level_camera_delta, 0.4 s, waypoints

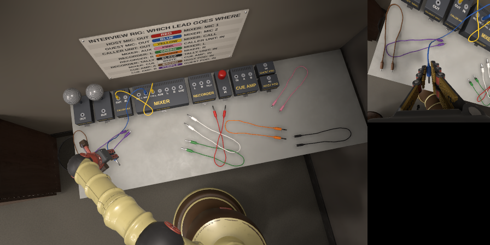R -323 1133 92, 8 98 20, 79 -18 58, 12. Base. Camera 1294, -1 98 21, 100 1 0

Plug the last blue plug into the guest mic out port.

R482487542535510504488 B500500500
